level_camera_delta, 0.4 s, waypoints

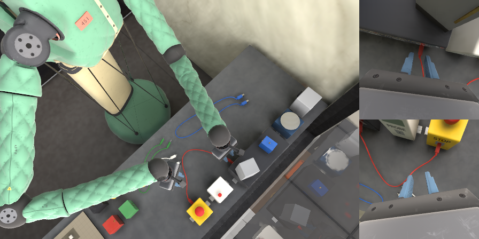R -114 1223 114, 32 94 -11, -31 0 -95, 31. L 109 1259 223, 23 94 -24, -72 0 -69, 29. Base. Camera 1336, -9 95 31, 100 9 0

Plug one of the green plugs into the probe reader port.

R479505558500451500501 L524453577500500500500 B500500500
